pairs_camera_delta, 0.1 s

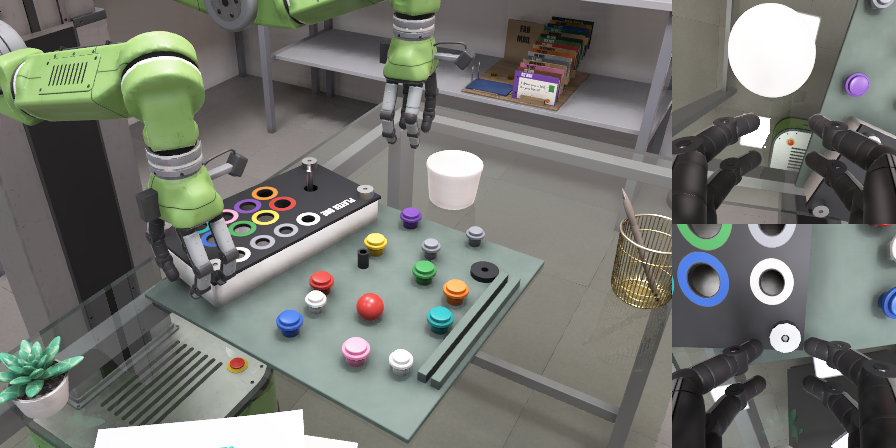R -173 61 797, 2 83 55, 72 38 -59, 33, tips 18 -24 146, 18 25 146, -18 24 146, -18 -24 147. L 115 -148 1006, 2 83 55, -41 51 -76, 40, tips 19 28 147, 18 -28 147, -18 -28 147, -18 28 147. Base. Camera 551, -2 -84 -55

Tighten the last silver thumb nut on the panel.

R: position x=+0 y=+2 z=+1 rotation rx=-0.3 ry=+0.0 rz=+0.0 grip=+1 thumb thumb_x=+0 thumb_y=+0 thumb_z=+0 index index_x=+0 index_y=+0 index_z=+0 middle middle_x=+0 middle_y=+0 middle_z=+0 ring ring_x=+0 ring_y=+0 ring_z=+0 | L: position x=+0 y=+0 z=+0 grip=-1 index index_x=+0 index_y=+0 index_z=+0 middle middle_x=+0 middle_y=+1 middle_z=+0 ring ring_x=+0 ring_y=+0 ring_z=+0 | base forward=+0 left=+0 turn_left=+0.0
